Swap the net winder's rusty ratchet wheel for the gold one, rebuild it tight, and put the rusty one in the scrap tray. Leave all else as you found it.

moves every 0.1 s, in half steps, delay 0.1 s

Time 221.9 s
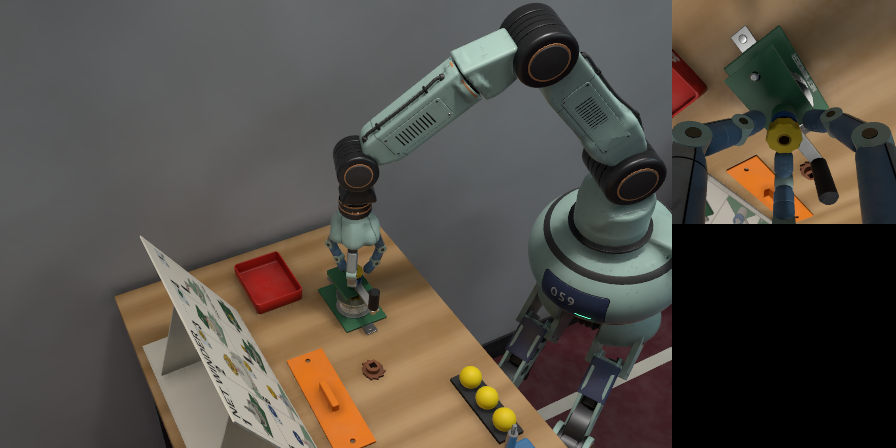C541 R508750515500600500590500456033t500476646i521512647m479512647e579638524

R500500500500430500500t500504500i495497500m504498500
R500500500500478500500t500504500i495497500m504498500
R500500500500540500500t500504500i499500499m504498500
R500500500500586500500t500501499i497498498m502499499
R500502500500608500500t500505497i491495495m507495496
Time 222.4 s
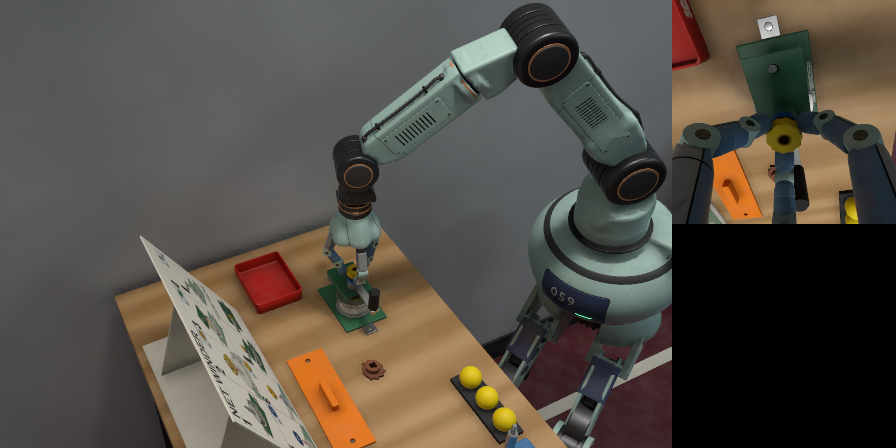C541 R508750514500600500589500455027t500479647i519511647m482511647e579638524

R500502500502610499500t500509496i485492494m511492494
R500500500502612499500t500510496i484492493m513491493
R500500500500612500500
R500500500500608500500t500510496
R500500500500610500500
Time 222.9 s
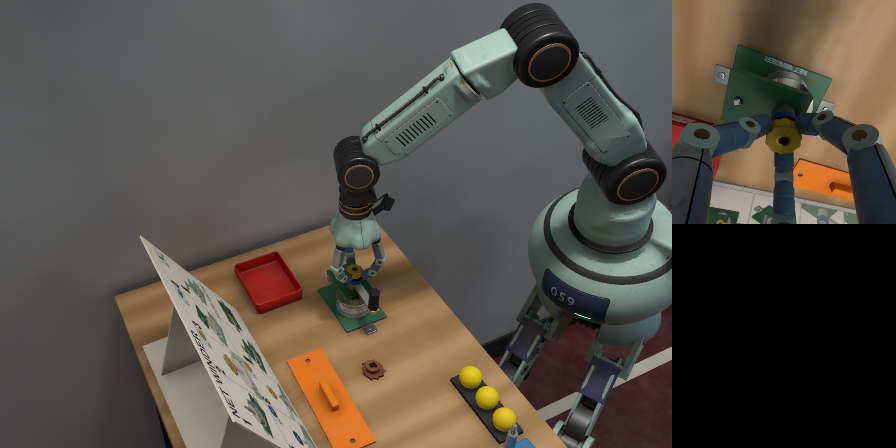C541 R508750514500600500507500400024t500480646i517510647m483510646e579638523

R500500500500610500500
R500500500499610498500
R500500500501612497500
R500500500502610499500
R500500500500608500500
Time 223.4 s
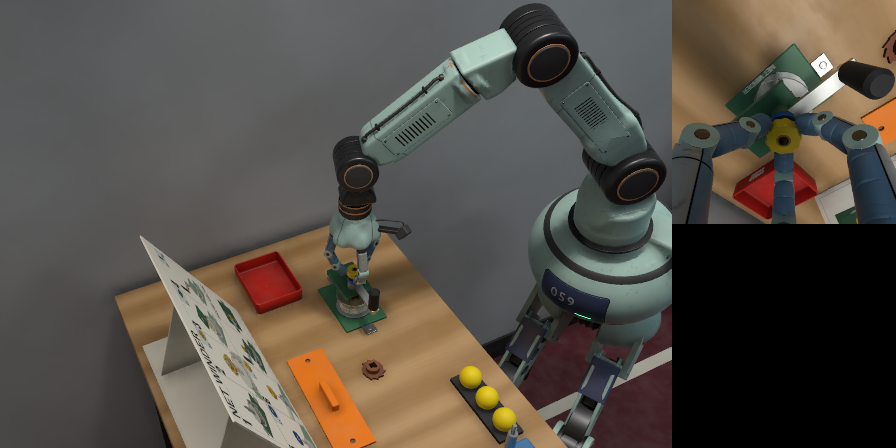C541 R508750514500600500418500443024t500480646i517510647m483510646e579638523

R500500500500610500500
R500500500500610500500
R500500500500610500500
R500500500500610500500
R500500500501612497500
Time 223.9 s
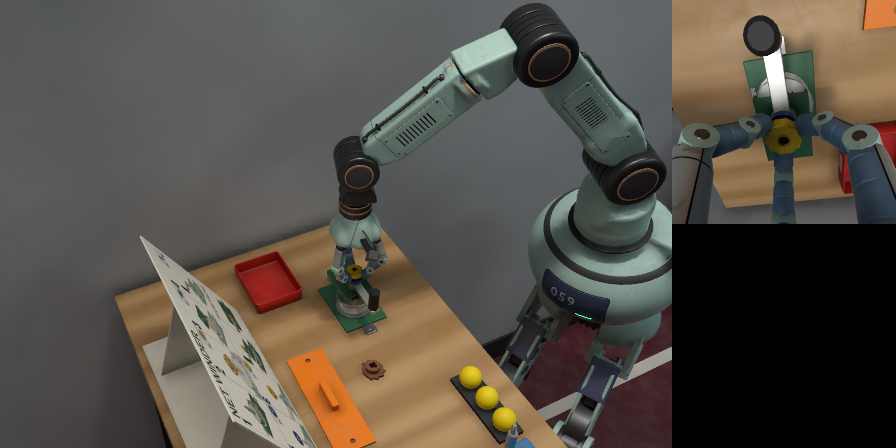C541 R508750515499600500409499541024t500480646i517510647m483510646e579638523

R500500500499610498500
R500500500500612500500
R500500500502610499500
R500500500502610499500
R500500500500608500500
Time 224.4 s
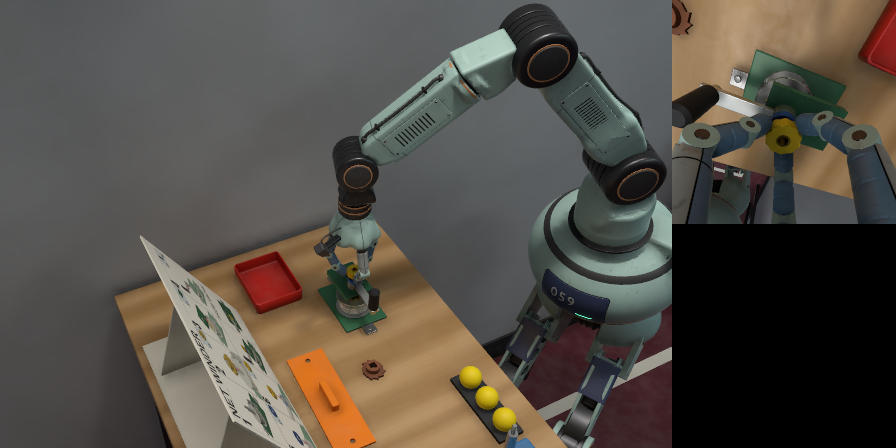C541 R508750515500600500489500599024t500480646i517510646m483510646e579639523

R502500499500610500500
R500500500500612500500
R500500500502610499500
R500500500502610499500
R499500498500602500500
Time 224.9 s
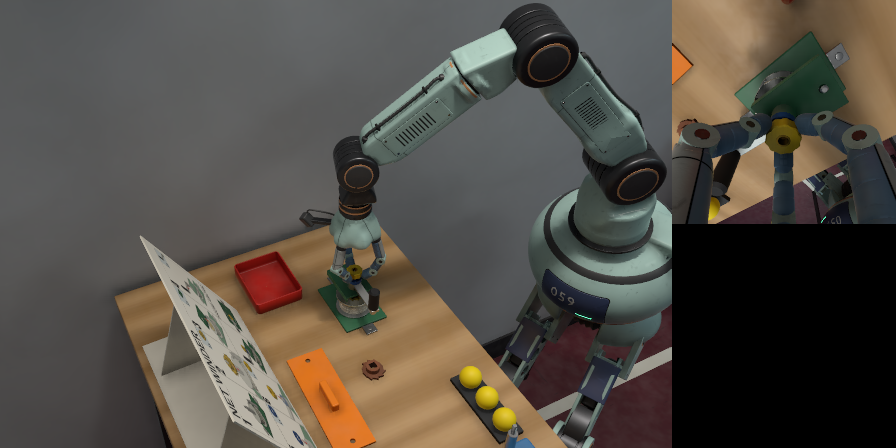C541 R508750515500600500580500560024t500480646i517510647m483510646e579639523

R499500498500564500500
R500500500500522500500
Rt500508497i488494495m511493495
R500500500500500500500t500507498i491495496m509494496
Rt500505498i493496497m507496497
R499500498500498500500t500502499i497499499m502498499
R500500500500496500500t500499500i501500500m499500500
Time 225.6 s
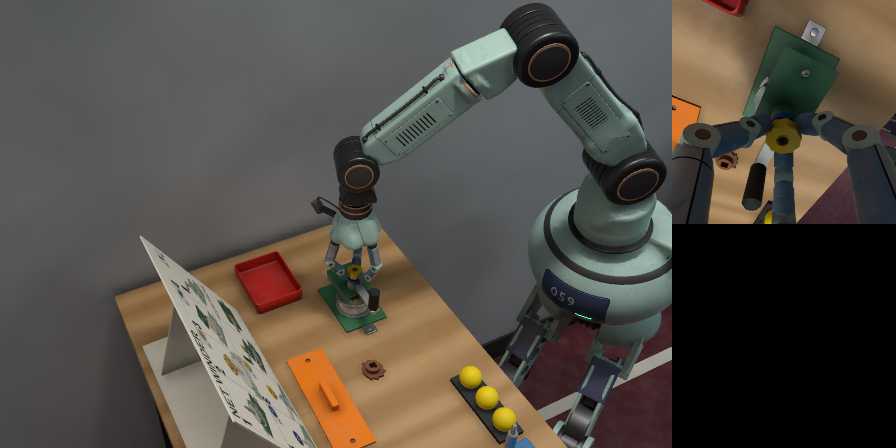C541 R508750515500600500594500535025t500479646i517510647m482510646e579638523

R500500500500492500500t500497500i502501500m497501500
R500500500500480500500t500500499i500500499m500500499
R500500500500442500500t500498500i501501500m499501500
R500500500500404500500t500496500i505503500m496503500
R500500500500388500500i506503500
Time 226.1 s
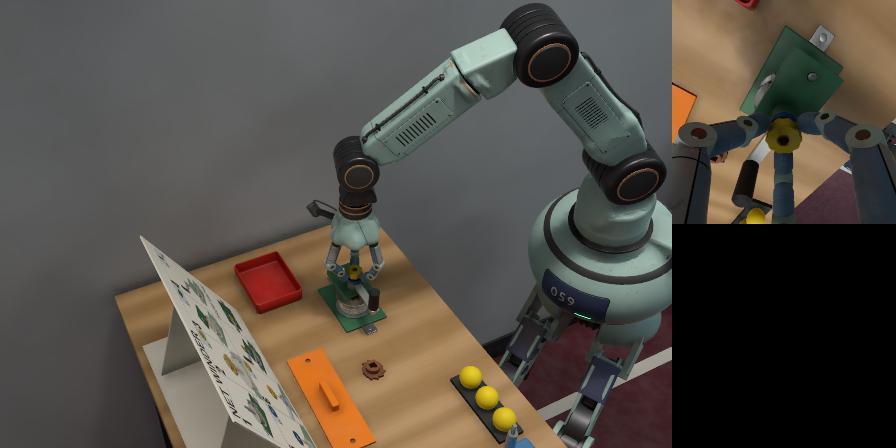C541 R508750515500600500577500563030t500477646i519512647m480511646e579638523

R500500500498384501500t500497500i504502500
R500500500498382501500
R500500500500382500500
R500500500500384500500
R500500500498384501500
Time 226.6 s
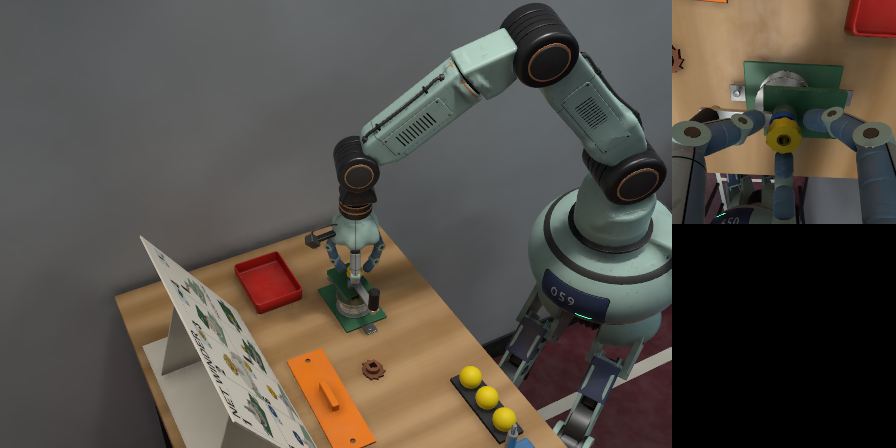C541 R508750515500600500480500598039t500473646i524514647m476514646e579638523

R500500500498382501500
R500500500500382500500
R500500500500384500500
R500500500500382500500
R500500500500382500500
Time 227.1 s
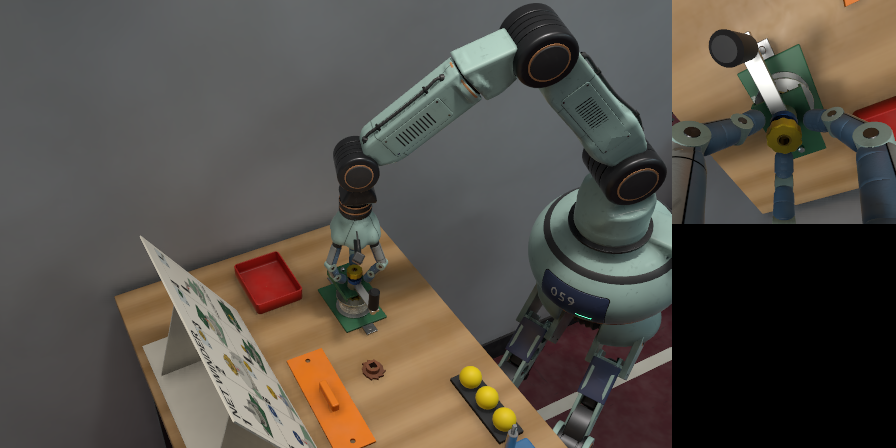C541 R508750515500600500403500526039t500473646i524514647m476514646e579638523

R500500500498384501500
R500502500498382501500
R500500500500384500500
R500500500500384500500
R500500500500384500500
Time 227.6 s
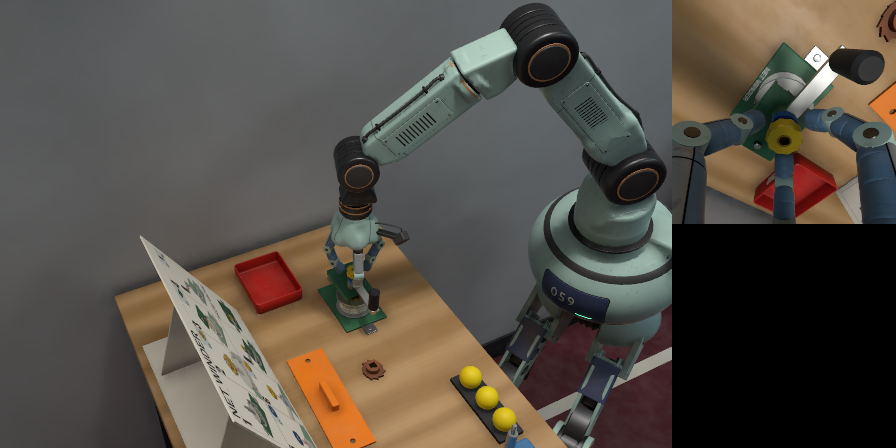C541 R508750515500600500433500426039t500473646i524514647m476514646e579638523

R500500500500384500500
R500500500498384501500
R500500500498380501500
R500500500501382502500
R500500500501382502500
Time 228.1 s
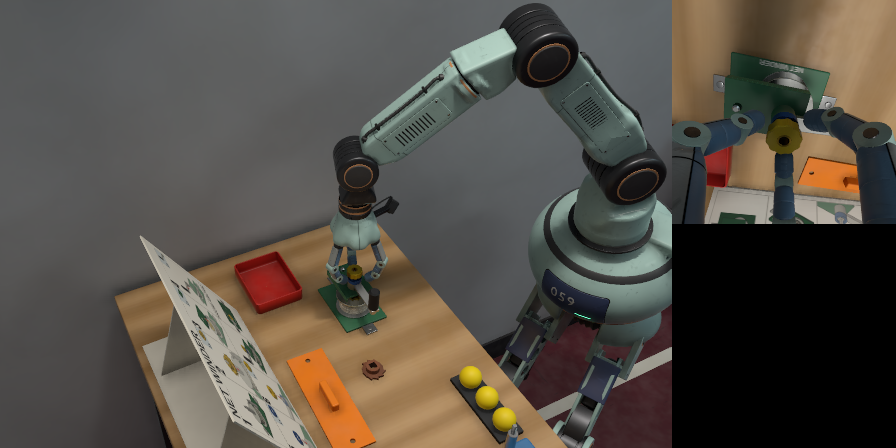C541 R508750515500600500536500407039t500473646i524514647m476514646e579638523

R500500500500384500500t500504500i495497500m504498500
R500500500500386500500
R500500500498394501500t500504500m504498500
R500500500498430501500t500504500i495497499m504497500
R500500500500480500500t500504500i495497499m504497500
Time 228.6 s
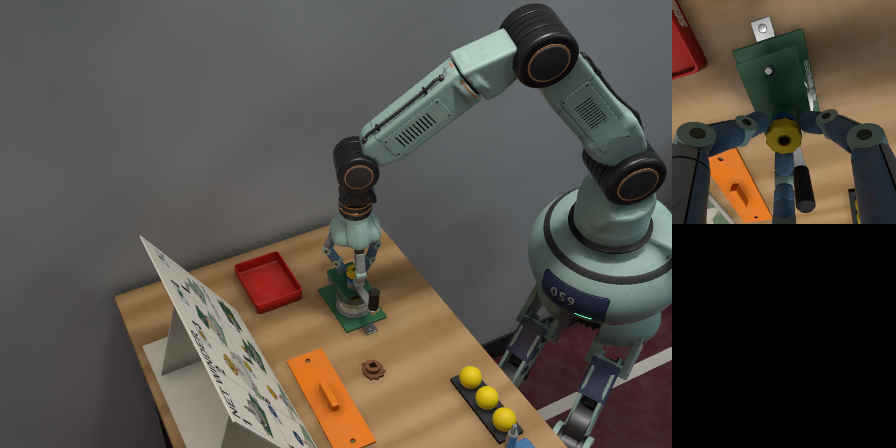C541 R508750515500600500598500481029t500477646i519511647m480512646e579638524

R500500500500540500500t500504500i498499500m504497500
R500500500500586500500t500502499i496498498m504498498
R500500500502606499500t500506497i490495495m508495495
R500502500502612499500t500510495i485492492m513492492
R500500500500612500500m513492493
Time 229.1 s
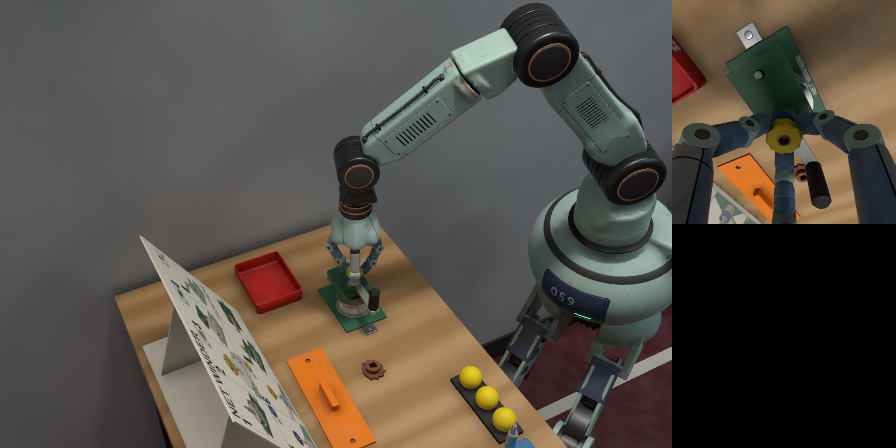C541 R508750515500600500571500430025t500479646i518510646m483511646e579639523

R500500500500610500500m512492494
R500500500499610498500
R500498500499610498500
R500500500502610499500
R500500500502608499500
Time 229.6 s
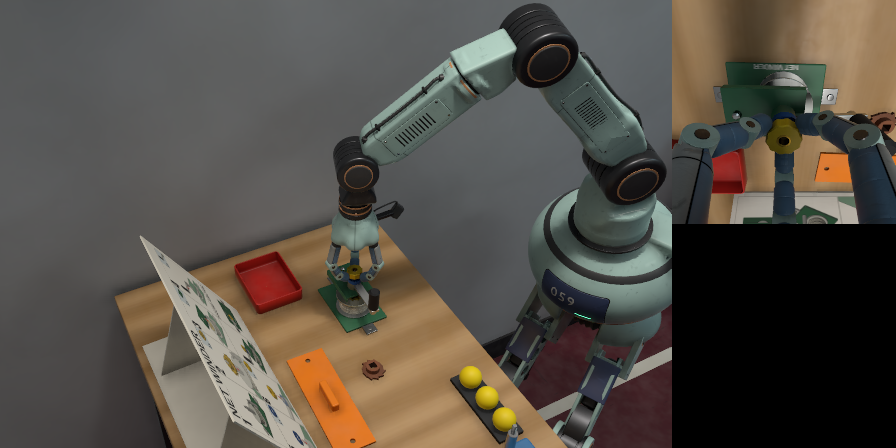C541 R508751515500600500476500403024t500480646i517510646m483510646e579639523

R500498500500610500500
R500500500500610500500
R500500500500610500500
R500500500500612500500
R500500500500612500500
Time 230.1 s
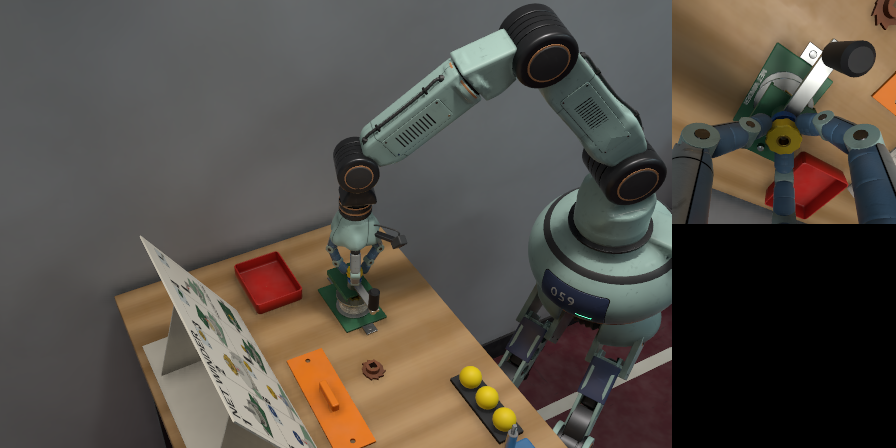C541 R508751515499600500404499471024t500480646i517510646m483510646e579639523

R500498500499610498500
R500498500499610498500
R500500500502610499500
R500500500502610499500
R500500500500610500500
